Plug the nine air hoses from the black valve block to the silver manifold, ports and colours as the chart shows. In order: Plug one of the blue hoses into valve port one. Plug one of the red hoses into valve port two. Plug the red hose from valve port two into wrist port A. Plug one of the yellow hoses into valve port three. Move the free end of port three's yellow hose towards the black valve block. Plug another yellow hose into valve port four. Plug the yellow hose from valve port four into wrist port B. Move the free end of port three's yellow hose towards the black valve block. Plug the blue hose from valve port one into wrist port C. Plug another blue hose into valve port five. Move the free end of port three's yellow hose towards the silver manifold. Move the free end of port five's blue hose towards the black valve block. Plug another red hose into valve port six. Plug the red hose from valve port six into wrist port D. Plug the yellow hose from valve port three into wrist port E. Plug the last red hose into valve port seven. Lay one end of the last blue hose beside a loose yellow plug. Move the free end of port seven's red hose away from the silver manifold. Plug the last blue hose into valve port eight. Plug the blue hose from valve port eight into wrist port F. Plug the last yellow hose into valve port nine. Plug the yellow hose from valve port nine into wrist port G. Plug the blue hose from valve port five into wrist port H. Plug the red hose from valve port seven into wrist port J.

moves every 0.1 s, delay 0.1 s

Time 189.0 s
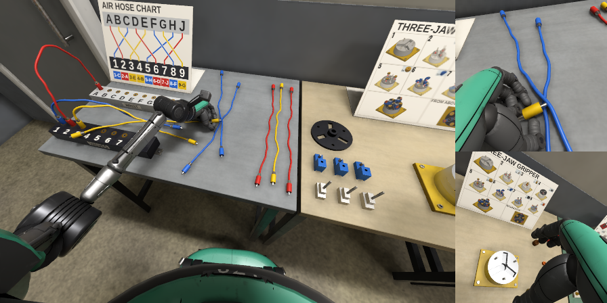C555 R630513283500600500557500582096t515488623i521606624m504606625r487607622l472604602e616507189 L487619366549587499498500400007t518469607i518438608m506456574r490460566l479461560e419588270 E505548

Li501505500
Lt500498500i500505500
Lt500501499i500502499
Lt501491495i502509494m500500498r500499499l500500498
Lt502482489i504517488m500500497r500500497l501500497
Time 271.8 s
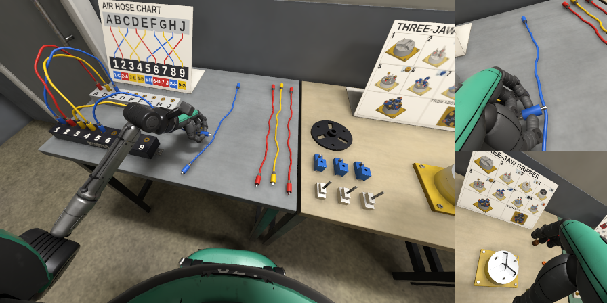C555 R630513283500600500557500582096t515488623i521606624m504606625r487607622l472604602e616508189 L481614340544589490478500402002t518465606i519442608m506455563r490458557l478458551e411592252 E505548

L500522496r500499499
L500512499
L500503500
hold
hold
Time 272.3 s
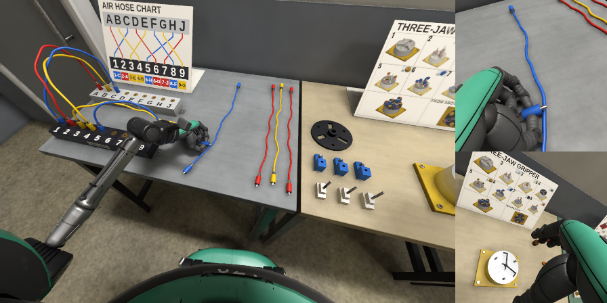C555 R630513283500600500557500582096t515488623i521606624m504606625r487607622l472604602e616508189 L481619340544589489476500403001t518465606i519442608m506455563r490458556l478458551e411593250 E505548

hold
Lt502483491i503516490
Lt501494497i501506497
Lt500501500i500500501
Lt500501500i500499500
Lt500502500i500498500
